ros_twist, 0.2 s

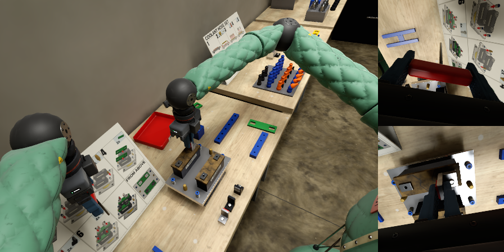R 699 24 174, 0 0 -100, -1 -100 0, 10. L 755 349 279, 0 0 -100, 91 -42 0, 83. Base. Camera 376 408 738, 45 -56 -70, -83 -54 -11

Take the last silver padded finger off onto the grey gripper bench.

right_twist: {linear: {x: -0.003, y: -0.001, z: 0.039}, angular: {x: 0.00, y: 0.00, z: 0.00}}
right_gripper: {position: 0.000}
left_twist: {linear: {x: 0.000, y: 0.000, z: 0.000}, angular: {x: 0.00, y: 0.00, z: 0.00}}
left_gripper: {position: 0.060}
cmd_vel: {linear: {x: 0.000, y: 0.000}, angular: {z: 0.00}}
